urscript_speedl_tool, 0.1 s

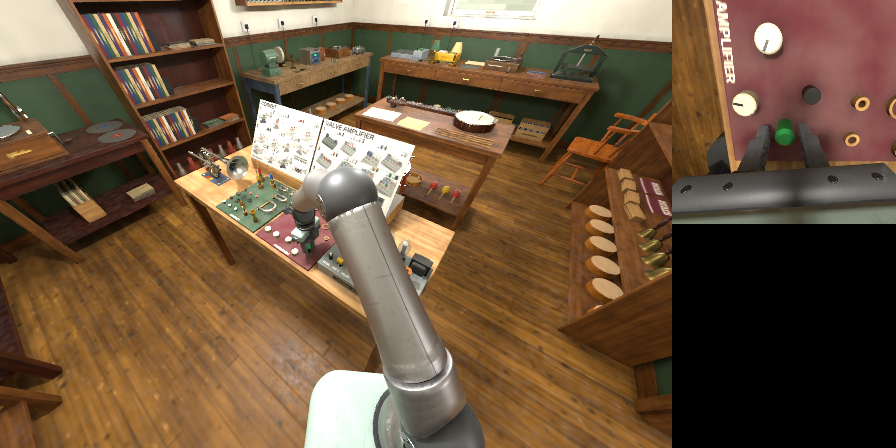R -105 681 540, 0 100 0, 52 0 85, 34. Head 5 46. Camera 717, 0 72 70, 100 0 0

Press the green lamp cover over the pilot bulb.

speedl(in_tool([-0.002, -0.004, 0.005, 0.00, 0.00, 0.00]), a=5)
rq_move(176)
set_head([0.00, 0.00])
